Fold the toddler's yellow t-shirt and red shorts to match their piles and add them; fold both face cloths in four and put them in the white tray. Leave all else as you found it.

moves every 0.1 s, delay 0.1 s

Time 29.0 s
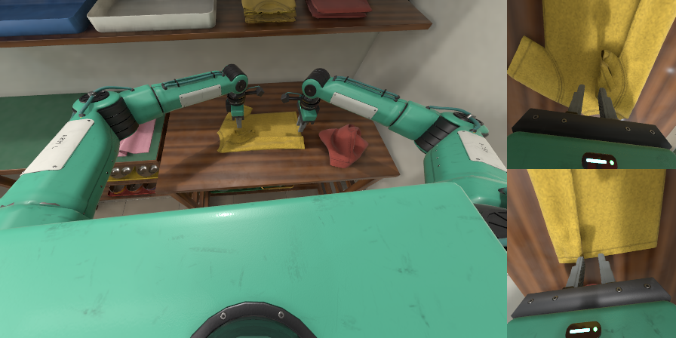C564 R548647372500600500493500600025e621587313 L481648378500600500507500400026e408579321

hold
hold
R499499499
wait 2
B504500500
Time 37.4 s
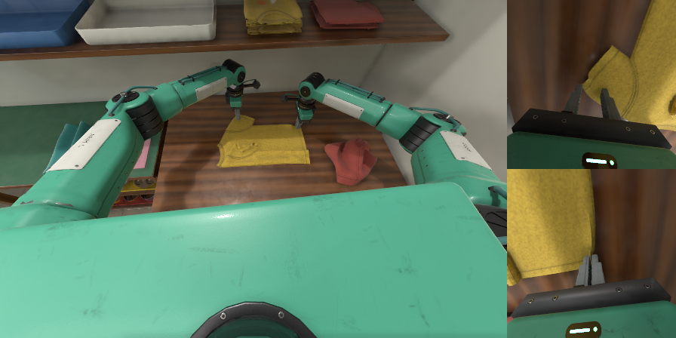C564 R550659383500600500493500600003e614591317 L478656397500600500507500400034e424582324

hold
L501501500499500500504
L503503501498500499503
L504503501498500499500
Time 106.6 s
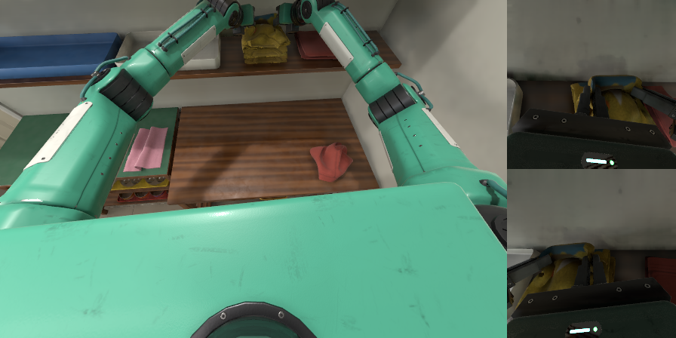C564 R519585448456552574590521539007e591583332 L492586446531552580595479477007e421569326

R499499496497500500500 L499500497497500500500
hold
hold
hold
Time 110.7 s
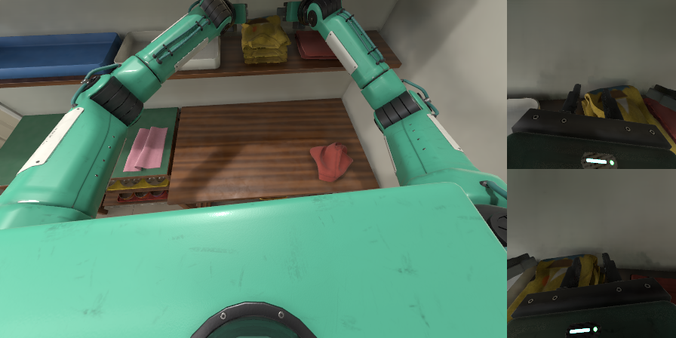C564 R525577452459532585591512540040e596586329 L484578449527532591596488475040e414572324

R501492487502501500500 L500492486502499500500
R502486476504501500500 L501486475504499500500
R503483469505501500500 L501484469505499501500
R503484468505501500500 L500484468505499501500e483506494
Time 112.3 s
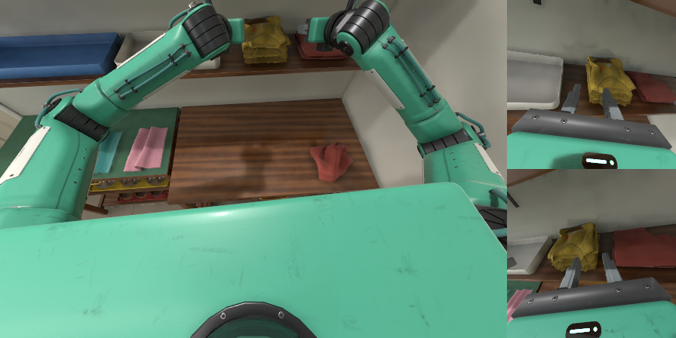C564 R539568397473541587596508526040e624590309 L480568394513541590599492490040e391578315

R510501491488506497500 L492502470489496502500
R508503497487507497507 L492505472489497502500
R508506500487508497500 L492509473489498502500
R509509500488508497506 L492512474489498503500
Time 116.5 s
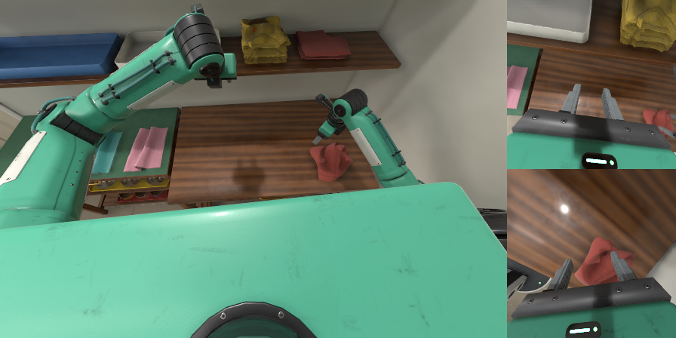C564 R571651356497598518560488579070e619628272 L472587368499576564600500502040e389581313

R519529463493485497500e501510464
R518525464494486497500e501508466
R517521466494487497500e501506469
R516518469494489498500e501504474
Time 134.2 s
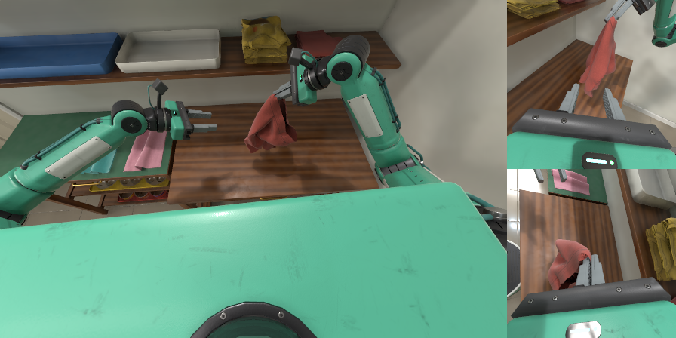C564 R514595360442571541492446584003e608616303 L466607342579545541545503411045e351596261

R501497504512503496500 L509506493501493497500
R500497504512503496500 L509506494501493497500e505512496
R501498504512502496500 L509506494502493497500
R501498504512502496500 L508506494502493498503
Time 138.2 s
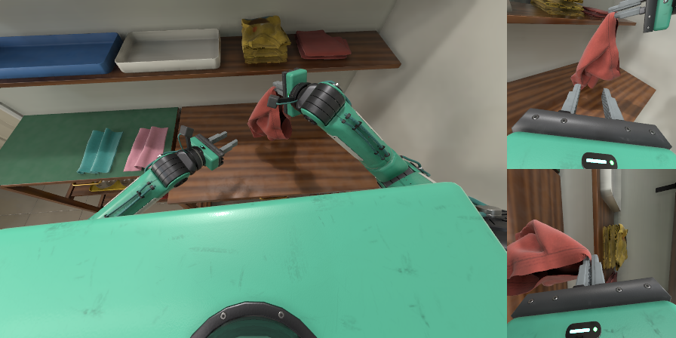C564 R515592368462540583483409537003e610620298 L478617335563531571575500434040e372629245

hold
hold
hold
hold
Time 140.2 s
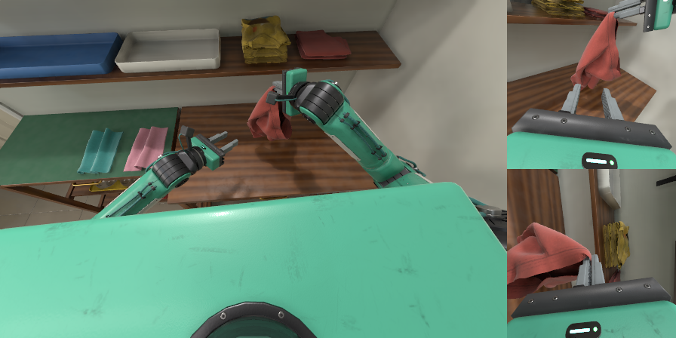C564 R514592369464542583496410544003e605623298 L479617335562529572576500435043e374631244

R499498500493509511500 L504498500
R499498500493509511500 L504497500501498499500
R499498500493509510500 L504496501501498499500
R499498500493509510500 L503497501502498499500
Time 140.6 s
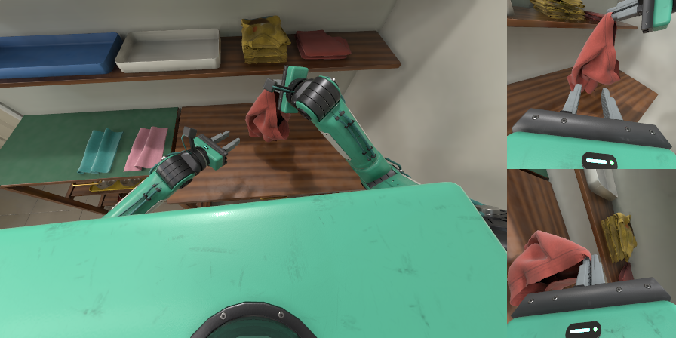C564 R514592369468546583516416552003e597627299 L481616336561527575578500437037e378634243

R499498500493509511500 L503498500502498499500
R499498500493509511500 L504498500502498499503
R499498500493509511500e477509500 L504497501
R499498501493509511500 L503497501501499499494
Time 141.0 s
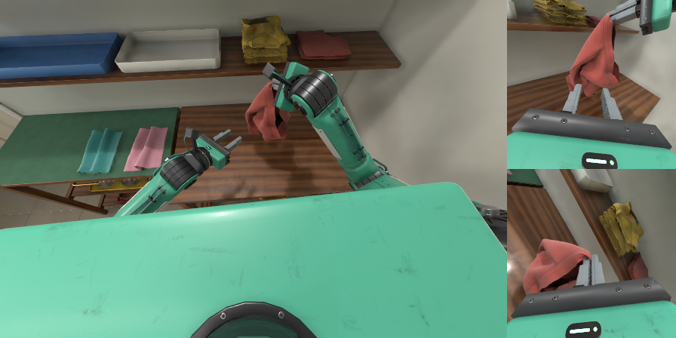C564 R514591370471549582533425557003e588630300 L482616337559525577579500439040e382637242

R499498501494509511500 L503498501501498499500
R499497501494509511500 L504498500502498499500
R499497500493509510500 L504497500502498499500
R499497500493509511500 L504498500501498499500
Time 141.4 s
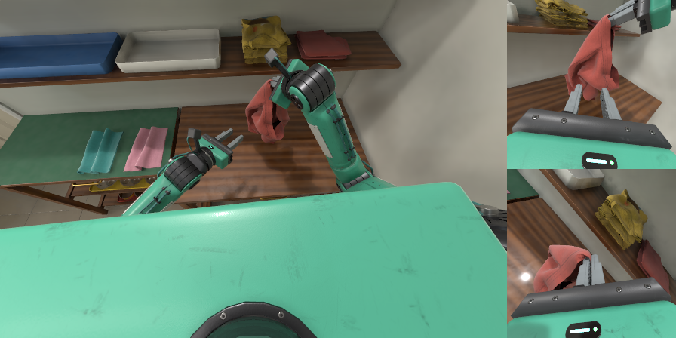C564 R513591371473553580552438558003e579633300 L484615337558522578580500441034e385639241

R499498500493509511500 L504498500501498499500
R499498500493509511500 L504498500502499499497
R499497500494509510500 L504498500502499499500
R499498500494509510500 L504498500501498499496
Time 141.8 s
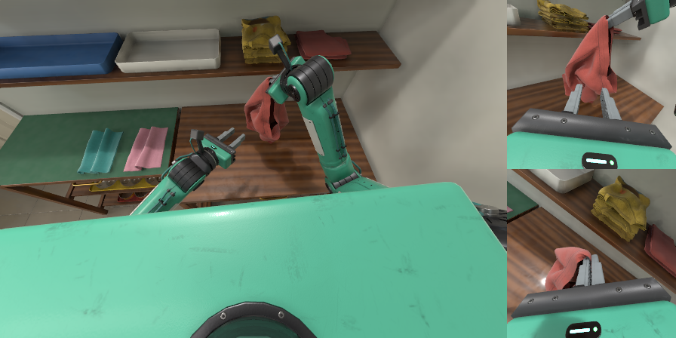C564 R512590371475558578570455556003e571634300 L485614338556520580582500443031e389642240

R499498500493509511500 L504498500501498499500
R499498500493508511500 L504498500501498499500
R500498500496505507500 L503498500501499499500
hold
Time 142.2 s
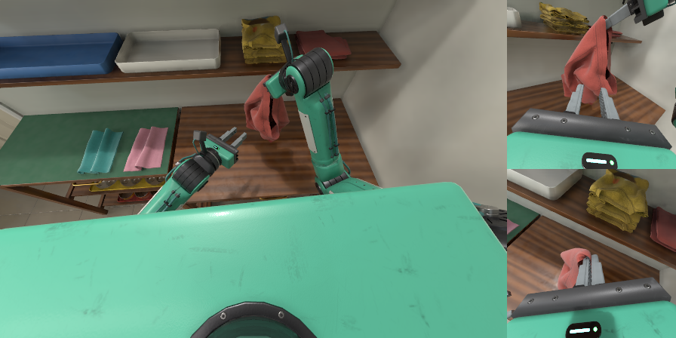C564 R512590372475561575580470551003e564635300 L487614338554518582583500445030e393644239

hold
hold
hold
hold
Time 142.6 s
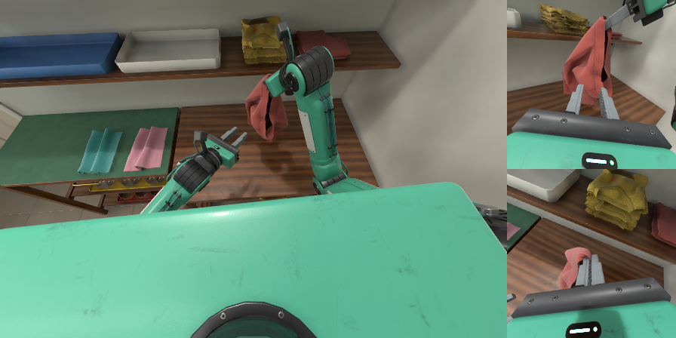C564 R512590372475561575581471551003e564635300 L487614339555518582583500445030e393644239

hold
hold
hold
hold
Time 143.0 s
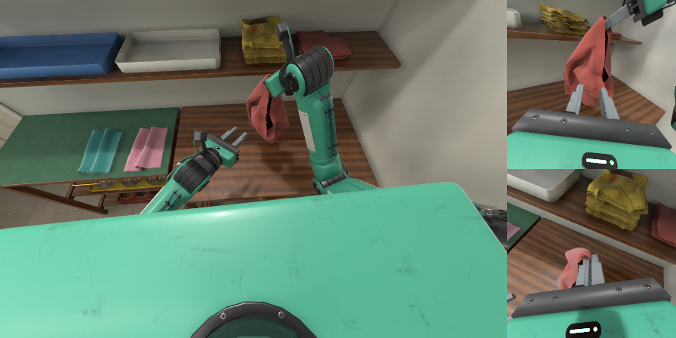C564 R512590372475561575581470551003e564635300 L487614339555518582583500445030e393644239

hold
hold
hold
hold
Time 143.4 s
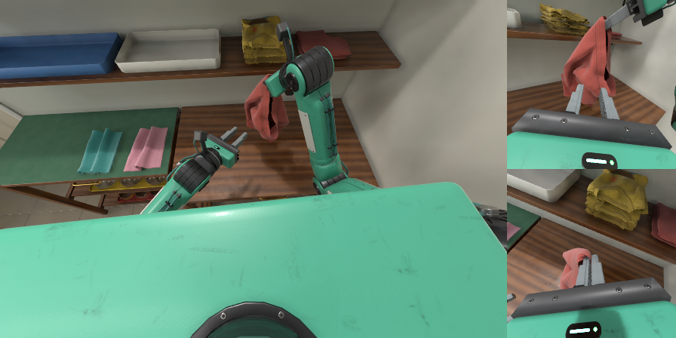C564 R512590372475561575581470551003e564635300 L487614339555518582583500445030e393644239

hold
hold
hold
hold
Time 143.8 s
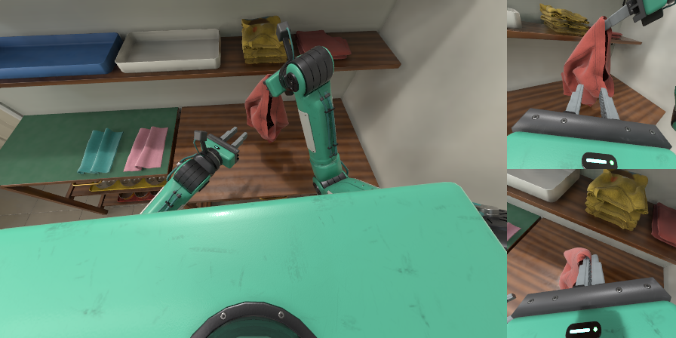C564 R512590372475561575581470551003e564635300 L487614339555518582583500445030e393644239

hold
hold
hold
hold
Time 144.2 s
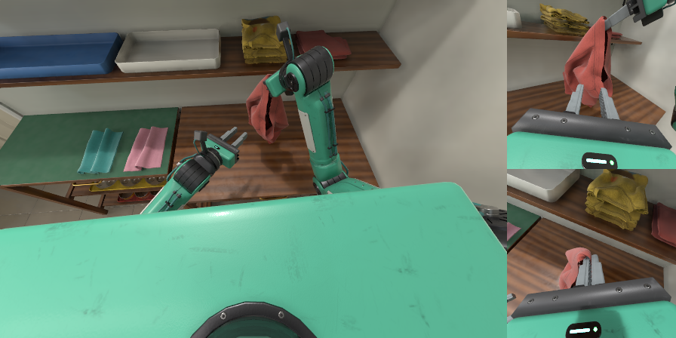C564 R512590372475561575581470551003e564635300 L487614339555518582583500445030e393644239

hold
hold
hold
hold
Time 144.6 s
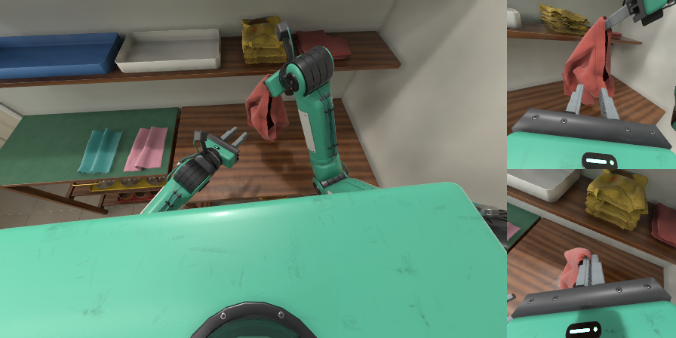C564 R512590372475561575581470551003e564635300 L487614338555518582583500445030e393644239

hold
hold
hold
hold
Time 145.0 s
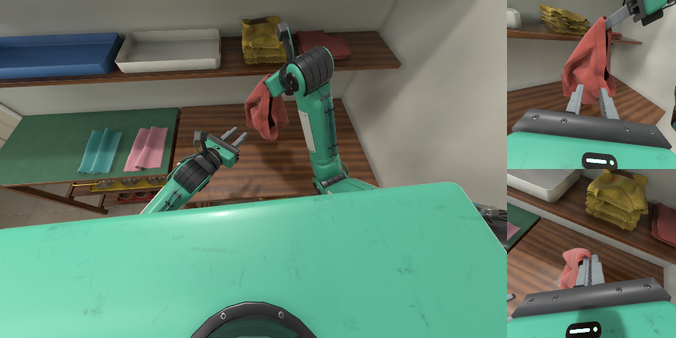C564 R512590372475561575581470551003e564635300 L487614339555518582583500445030e393644239

Le493496506
Le486492512
L502500499e487492514
L509499500497496498500e509503510
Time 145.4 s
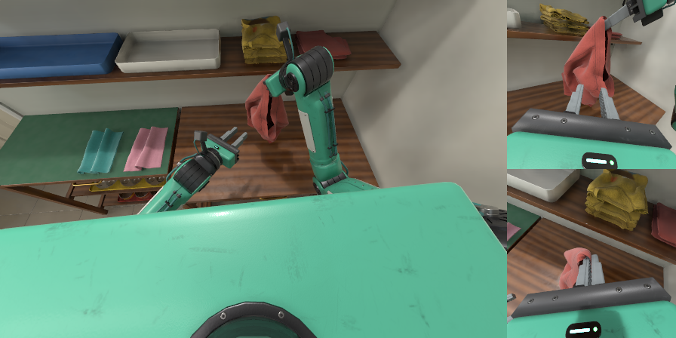C564 R512590372475561575581470551003e564635300 L487614338555517582583500445030e389641242

L517499501493493496500e534515504
L522499500492492495500e547519501
L522500501492491495500e549518500
L520499502492491495500
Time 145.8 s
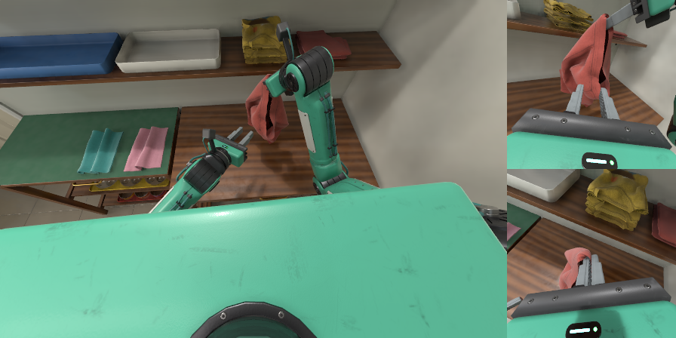C564 R512590372475561575581470551003e563635300 L494614339548522585588490453030e406648243

L518499502492492495500
L517500501492492495500
L517500500492491495500
L517500500492491495500
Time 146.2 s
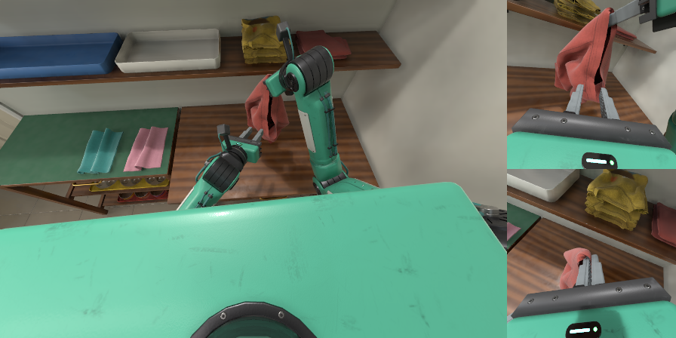C564 R512590372475561575581470551003e563635300 L502614340538530588592477469030e426652242

L516500501492491495500
L515500501491492495500
L514500500491492495500
L513500500492491495500
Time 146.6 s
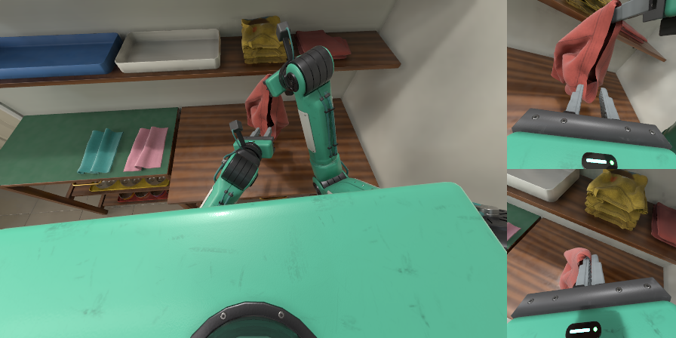C564 R512590372475561575581470551003e563635300 L508614341530538587593468482030e444652241

L512502500493492495500e531496500
L511503502495495497500e516497506
L510504506e503498513
L509505509e493498518
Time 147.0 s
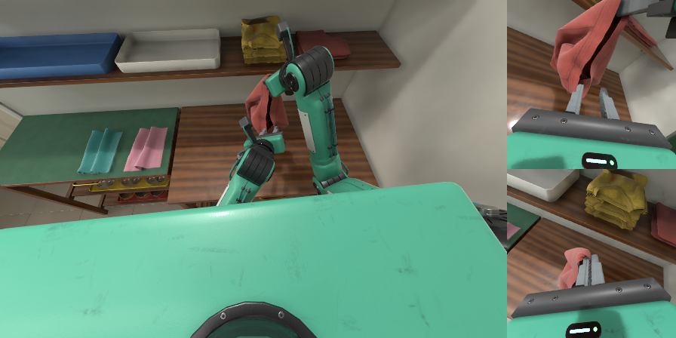C564 R512590372475561575581471551003e563635301 L513616342524544586592462494030e452651243

L508506509e493499516
L504504505
L501501501
hold
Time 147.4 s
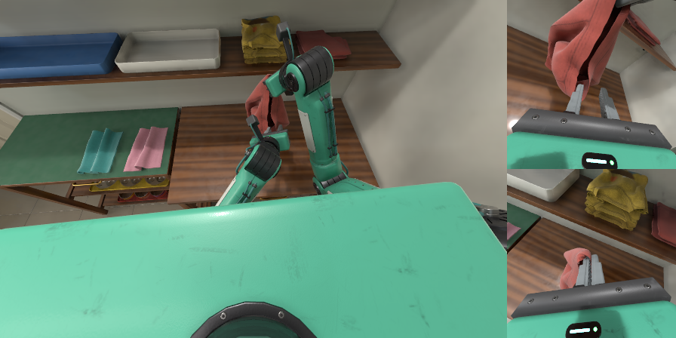C564 R512590372475561575581471551003e563635300 L516618346524544586592462494030e451650247

hold
hold
hold
hold
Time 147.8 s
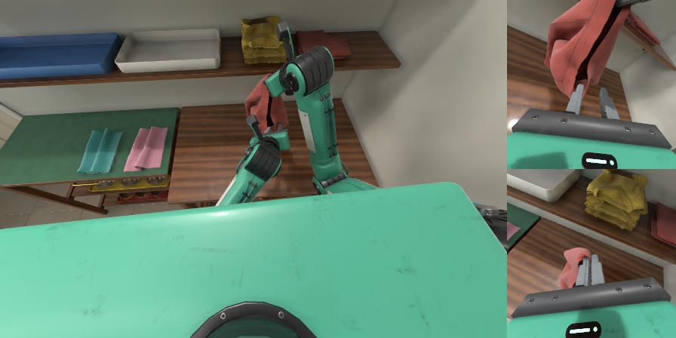C564 R512590372475561575581471551003e563635300 L516618346524544586592462494030e451651247

L498499499
hold
hold
hold
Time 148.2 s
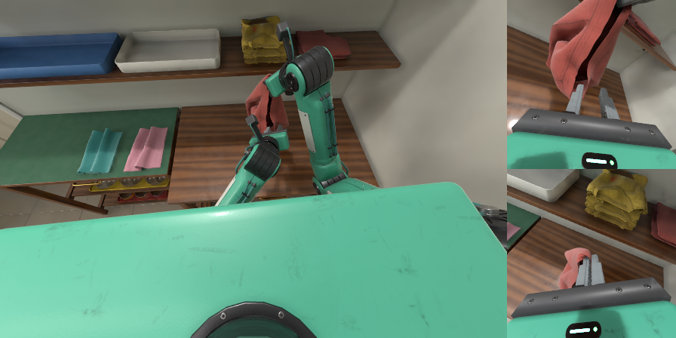C564 R512590372475561575581471551003e563635300 L516618346524544586592462494030e450651247

hold
hold
hold
hold
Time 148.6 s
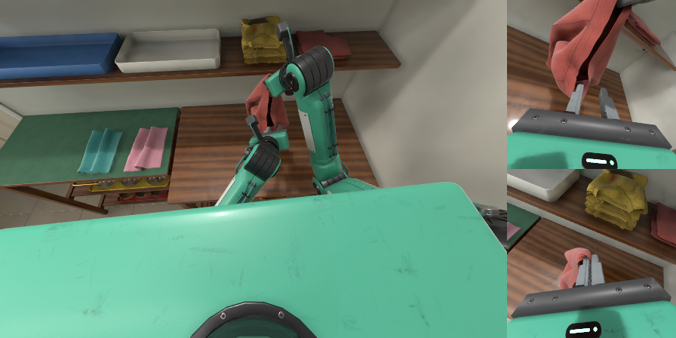C564 R512590372475561575581471551003e563635300 L516618346524544586592462494030e450651247

hold
hold
hold
hold
L502503505
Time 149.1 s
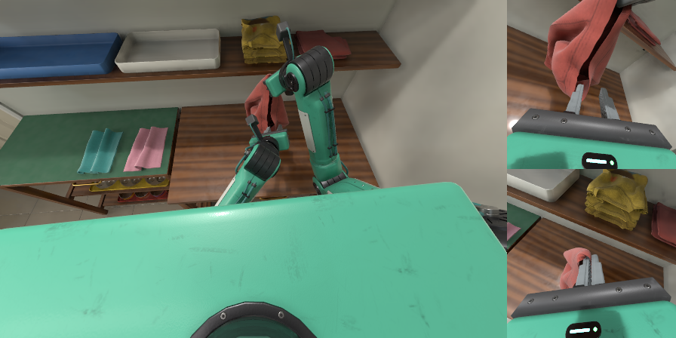C564 R512590372475561575581471551003e563635300 L516618346524544586592462494030e450651247

L505506511
L506507514
L505505513
L503504511e496498512
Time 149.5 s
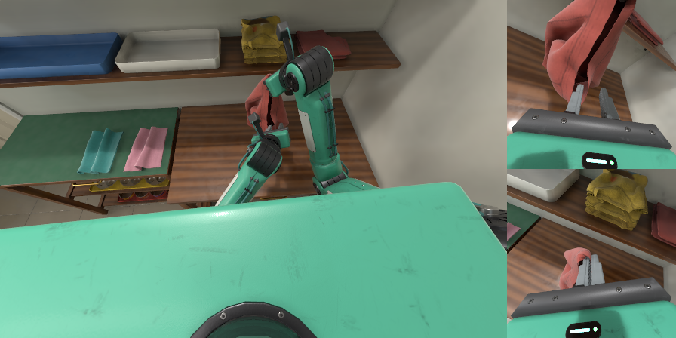C564 R512590372475561575581471551003e563635300 L518621351524544586592462494030e451650250

L502503509e492498515
L501502507e490498515
L501502504e491498513
Le494499508
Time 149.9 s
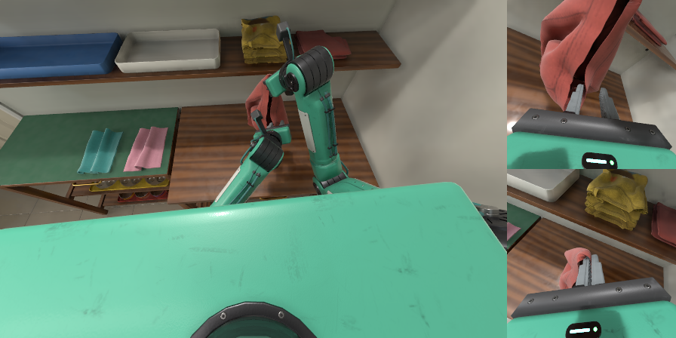C564 R512590372475561575581471551003e563635300 L519622355524544587592462494030e448649255

L500499500
hold
L499499499500500500493
hold
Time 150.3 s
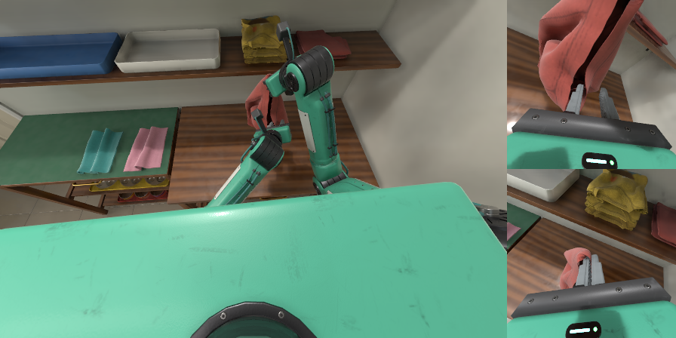C564 R512590372475561575581471551003e563635300 L519622355524544586592462494026e448649256

hold
hold
L499500499501500500492
hold
